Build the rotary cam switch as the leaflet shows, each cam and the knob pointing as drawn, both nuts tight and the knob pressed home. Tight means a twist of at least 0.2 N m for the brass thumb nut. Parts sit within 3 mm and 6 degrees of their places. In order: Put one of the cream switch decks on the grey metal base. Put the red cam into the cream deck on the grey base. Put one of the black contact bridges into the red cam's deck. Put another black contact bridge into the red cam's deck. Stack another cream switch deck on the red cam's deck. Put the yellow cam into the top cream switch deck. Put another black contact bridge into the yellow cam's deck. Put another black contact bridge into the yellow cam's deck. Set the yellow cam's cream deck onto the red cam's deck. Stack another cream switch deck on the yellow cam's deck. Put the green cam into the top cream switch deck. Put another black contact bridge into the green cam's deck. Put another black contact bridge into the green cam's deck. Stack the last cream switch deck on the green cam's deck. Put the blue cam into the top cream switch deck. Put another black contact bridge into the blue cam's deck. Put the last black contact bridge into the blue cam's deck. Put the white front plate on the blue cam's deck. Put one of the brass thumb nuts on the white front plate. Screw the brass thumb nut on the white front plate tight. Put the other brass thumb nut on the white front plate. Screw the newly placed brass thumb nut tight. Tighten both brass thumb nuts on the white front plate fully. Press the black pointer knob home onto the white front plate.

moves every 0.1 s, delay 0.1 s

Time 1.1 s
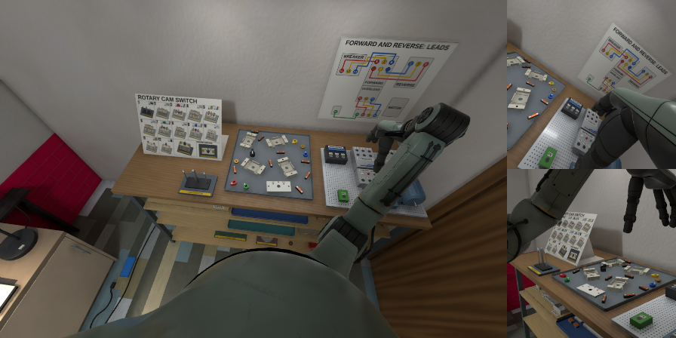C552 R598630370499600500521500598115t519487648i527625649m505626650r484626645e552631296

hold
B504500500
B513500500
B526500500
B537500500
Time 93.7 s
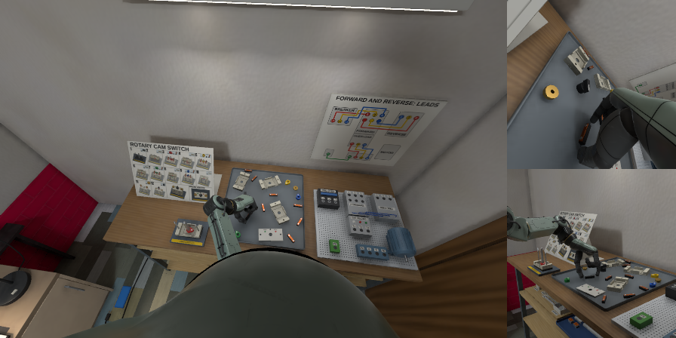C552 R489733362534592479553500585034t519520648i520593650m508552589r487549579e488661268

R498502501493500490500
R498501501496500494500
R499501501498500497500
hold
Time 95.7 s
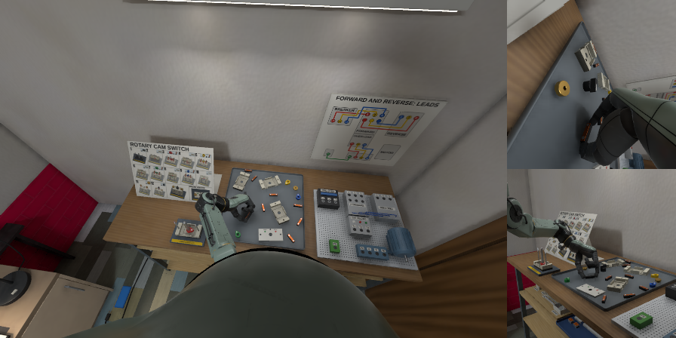C552 R489734362548583470553500585024t519527649i519587651m508552589r487549579e482658277

hold
Rt501509499i501491499m500500496r500500497
Rm500500496r500500497
Rm500500496r500500497
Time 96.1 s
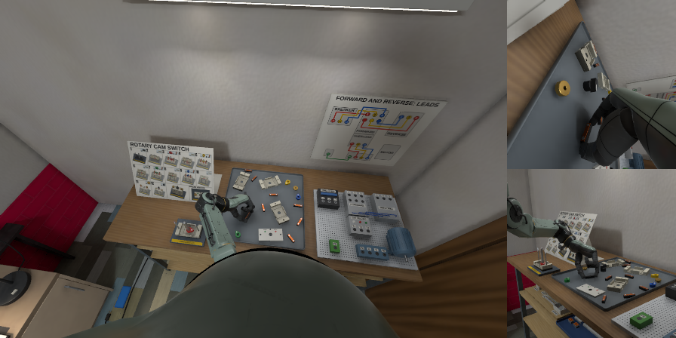C552 R489734362548583470553500585023t519527649i519586650m508553584r487549575e482658277

Rm500500496r500501497
Rm500500496r500501497
hold
Rm500501497r500501497
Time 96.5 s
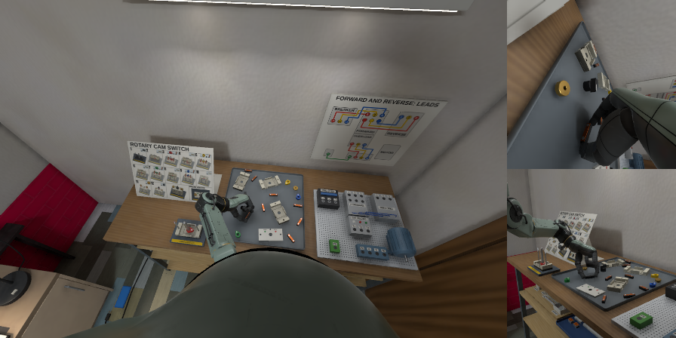C552 R489734362548583470553500585023t519527649i519586650m508553580r487549571e482658277

hold
hold
R500500499m500501499r500501498
R500499499
R500498500t501507499i501492499r500501499
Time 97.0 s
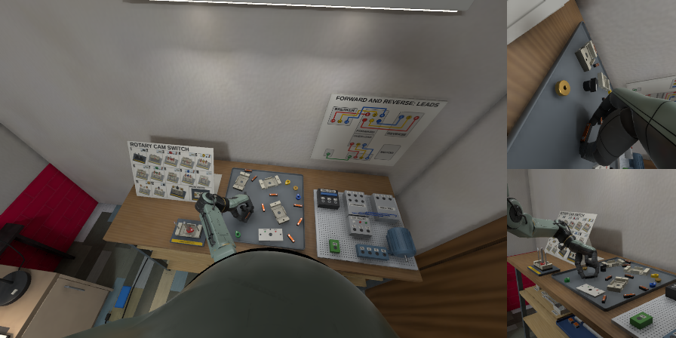C552 R489734362548583470553500585024t519527649i519586650m508554576r487551568e482658277

R500496501t501504499i501495499m500500501r500500501
R501495500501500501500i501496499m500499503r500499503
R501496499502500503500m500499504r500499504
R501497499503500506500
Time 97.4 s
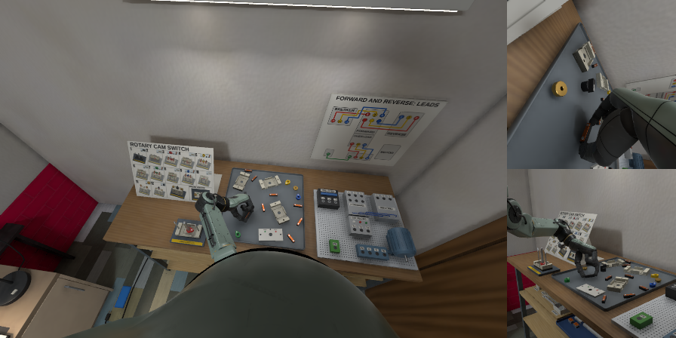C552 R489733362547584471552500585024t519526649i520586650m508554578r487551569e483658276

R502498499505500508500t500505499
R503498499506500509500t500506499i500494499
R503499498507500511500t500507499i500493499m500500499r500500499
R502499498507500512500t501508499i501492499m500500498r500500498
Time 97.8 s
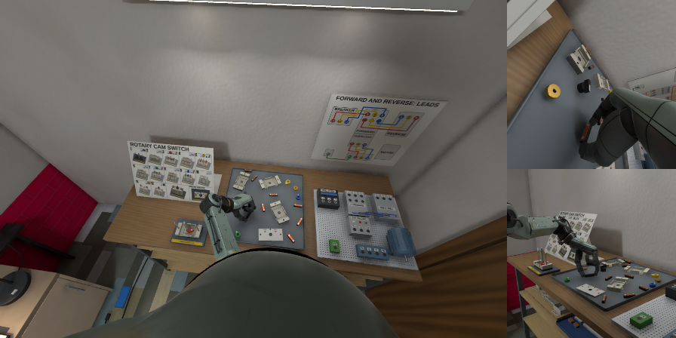C552 R489732362535591478552500585024t519527649i520586650m508553580r487550571e487660270

R502499498507500512500t501509499m500500497r500501497
R503499499508500512500i501491499
R503499499508500512500m500501498
R503500498508500512500t500508499i501492499
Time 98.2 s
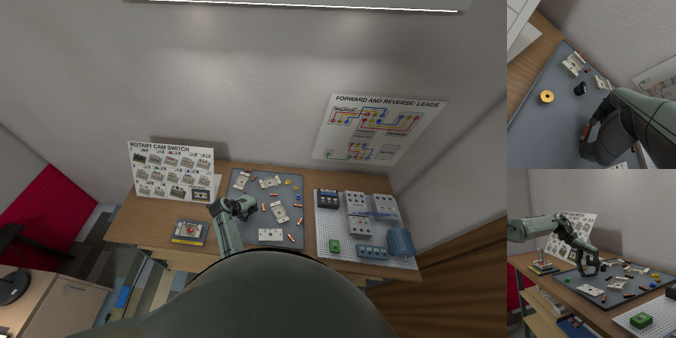C552 R489732362516598490552501585023t520527649i519585650m508554577r486551568e493663258

R503500498507500512500t500505499i501495499
R503500498507501512500t500504499i501496499m500499501r500500501
R503500498508501512500m500499503r500499502
R503501498508500512500m500499504r500499503
